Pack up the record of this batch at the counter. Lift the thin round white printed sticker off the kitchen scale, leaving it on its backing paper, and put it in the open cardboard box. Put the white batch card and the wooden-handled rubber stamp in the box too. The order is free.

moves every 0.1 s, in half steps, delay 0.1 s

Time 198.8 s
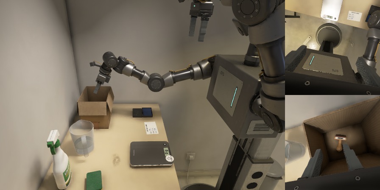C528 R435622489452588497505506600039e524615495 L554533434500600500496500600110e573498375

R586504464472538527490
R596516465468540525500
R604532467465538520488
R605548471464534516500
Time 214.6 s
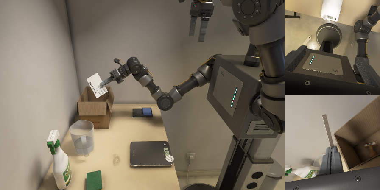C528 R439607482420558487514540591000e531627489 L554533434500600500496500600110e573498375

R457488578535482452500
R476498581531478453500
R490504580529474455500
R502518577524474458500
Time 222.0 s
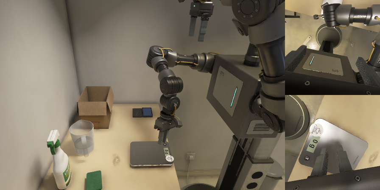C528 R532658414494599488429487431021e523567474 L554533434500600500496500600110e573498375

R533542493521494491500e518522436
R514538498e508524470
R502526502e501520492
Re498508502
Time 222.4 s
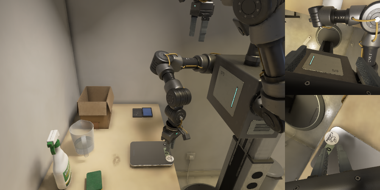C528 R538666412500600500432500427021e525571466 L554533434500600500496500600110e573498375

R500502500
hold
hold
hold
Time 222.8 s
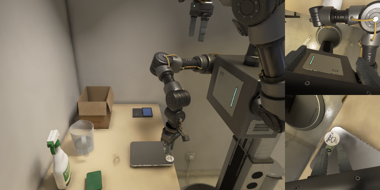C528 R538667412499600500432500427021e525572466 L554533434500600500496500600110e573498375

hold
R498520500500498498500
R498540500
R500552498
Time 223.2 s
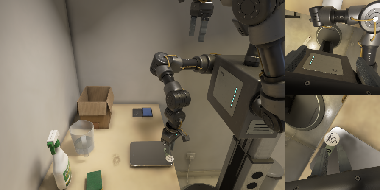C528 R538669412500600500432500427021e525575465 L554533434500600500496500600110e573498375

R500550500
R500538500
R500526500
R499512496
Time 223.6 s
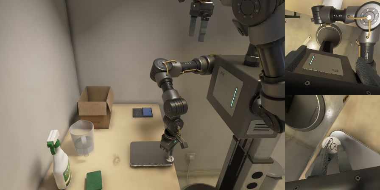C528 R538678412500600500432500426021e525581464 L554533434500600500496500600110e573498375

R501506494
R504504485
R506504477
R508504472
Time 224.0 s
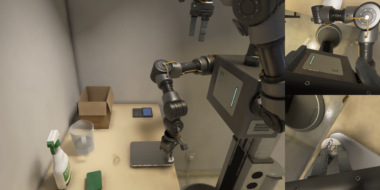C528 R538679411500600500432500426021e526581462 L554533434500600500496500600110e573498375

R508504472
R506504477
R505502481
R502498490
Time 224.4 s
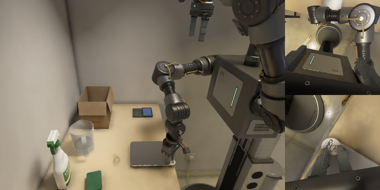C528 R539679406500600500432500426021e528582458 L554533434500600500496500600110e573498375

R501492494500500500522
R505488495
R511484490500500500533e504482489
R514488488
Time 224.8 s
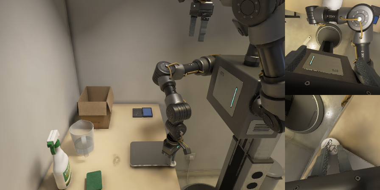C528 R540677404500600500432500426032e529580457 L554533434500600500496500600110e573498375

R514490488
hold
R504498497
R500500500
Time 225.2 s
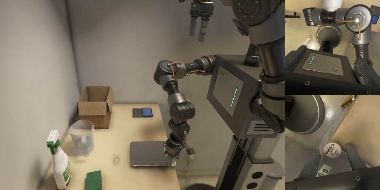C528 R542676402500600500432500426054e530579455 L554533434500600500496500600110e573498375

hold
hold
R502508502
R502518502
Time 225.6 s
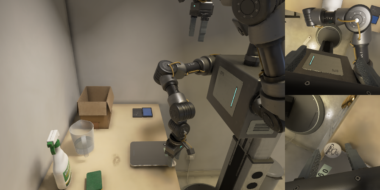C528 R542676402500600500432500426054e530579455 L554533434500600500496500600110e573498375

R500522502
R500518502498502500500
R500512502
hold
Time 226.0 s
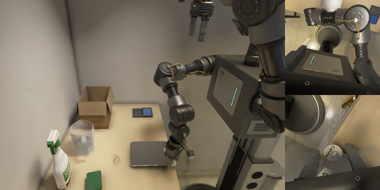C528 R542680403500600500432500427054e529582455 L554533434500600500496500600110e573498375

hold
hold
R500498500500500500497
R500500500500500500496
R500500500
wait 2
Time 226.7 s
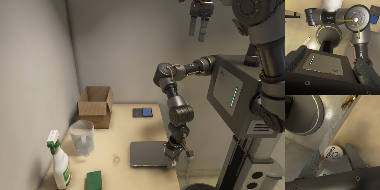C528 R542680403500600499432500427054e529582455 L554533434500600500496500600110e573498375

hold
hold
R500500500500500500497
hold
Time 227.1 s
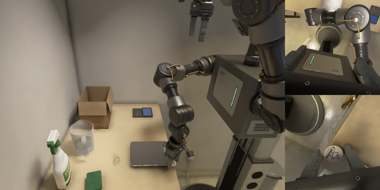C528 R542680403500600499432500427047e529582455 L554533434500600500496500600110e573498375

R500500500500500500497
hold
R500500500500500500497
hold
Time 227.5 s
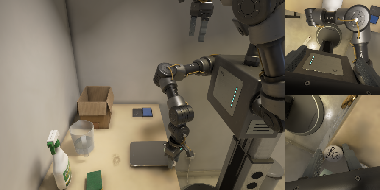C528 R542680403500600499432500427042e529582455 L554533434500600500496500600110e573498375

R500500500500500500497
hold
hold
R500498500500500500496
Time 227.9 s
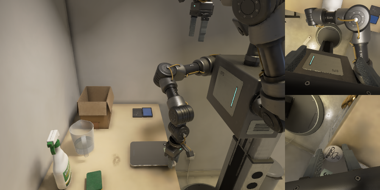C528 R542680403500600499432500427042e530582455 L554533434500600500496500600110e573498375

R500494500500500500509
R500484500
R500468500
R500460500
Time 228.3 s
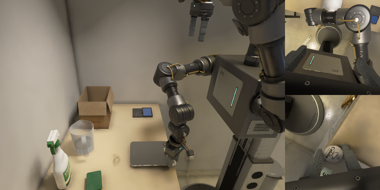C528 R542677403500600499432500427042e529580456 L554533434500600500496500600110e573498375

R502462500
R502472502
hold
hold
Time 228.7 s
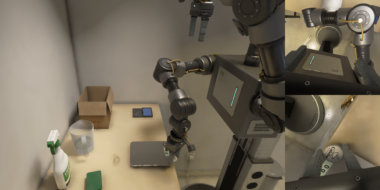C528 R542671403500600499432500427042e529576457 L554533434500600500496500600110e573498375

hold
R485494504496504503500
R469488509493512507500
R444478519488522512500
R425472526482530515500
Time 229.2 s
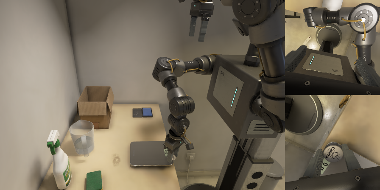C528 R538670404497600496428495431042e527575461 L554533434500600500496500600110e573498375

R412466532478534516500e472476579
R409462537478536516500
R408460547481540511500
R410456557485546504500
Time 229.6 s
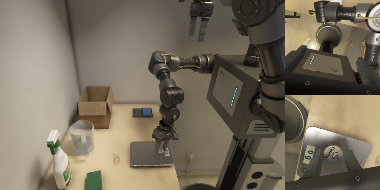C528 R521663410485598485415479451042e521571478 L554533434500600500496500600110e573498375

R405450565484550500500
R404446572484550499500
R404444574483550497500
R404442574483552497500
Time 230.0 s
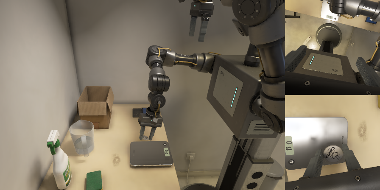C528 R502653424478596480404475485042e519567497 L554533434500600500496500600110e573498375

R404440570483552497500e506474576
R406440569483550497500
R404440570482550499500
R402442572482550499500
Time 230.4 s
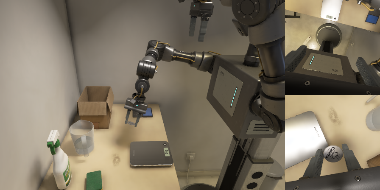C528 R483641438474594477405479522042e521563511 L554533434500600500496500600110e573498375

R403444576484550499500
R403448578484550499500
R403454580484550500500
R404460586486550500500e507488521
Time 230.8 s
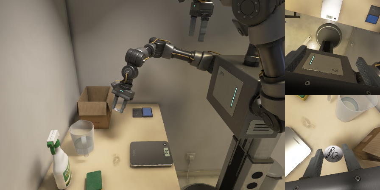C528 R464630453467591477418485556042e522561519 L554533434500600500496500600110e573498375

R407464591486552500500
R410468597486552502500
R415478602488552502500
R420484608488552504500
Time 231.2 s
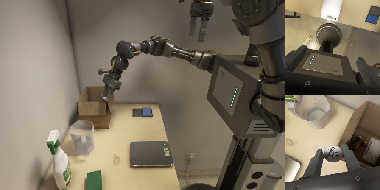C528 R445623471459589481443492582042e523560521 L554533434500600500496500600110e573498375

R427490615490554504500
R435496617491556505500
R447508614493552505500
R457522602493546505500
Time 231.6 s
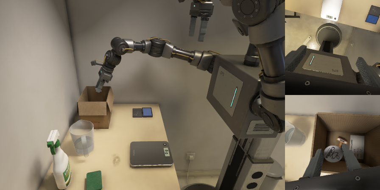C528 R431621494452587491477498597042e522563520 L554533434500600500496500600110e573498375

R473548571496532499500
R486572539499518494500
R496588511500506490500
R500588502502502490500e488548447
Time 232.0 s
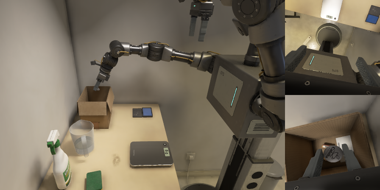C528 R426632507452588497496501600042e520571514 L554533435500600500496500600110e573498375

R503580495503500491500e491550443
R504568499501500494500e493554440
R502558500499500494500e496550450
R500554500501500494500
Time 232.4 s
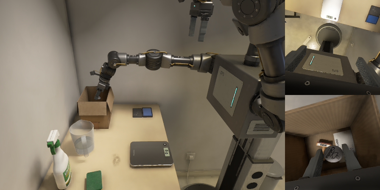C528 R427647507458591498496501600042e518581503 L554533434500600500496500600110e573498375

R500552498501500494500
R502552498501500496500
R500540500499500496500
R500528502
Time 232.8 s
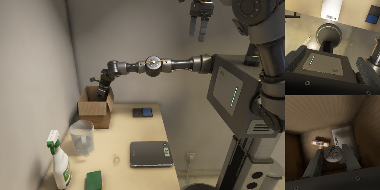C528 R427658507461592499496500600042e518589501 L554533434500600500496500600110e573498375

R500514502
hold
hold
hold
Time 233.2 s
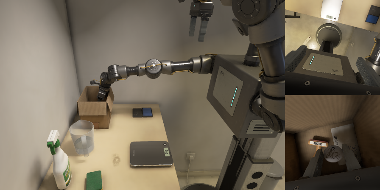C528 R427660507462592498496501600042e519590501 L554533434500600500496500600110e573498375

R500500500500498500514
hold
hold
hold
hold
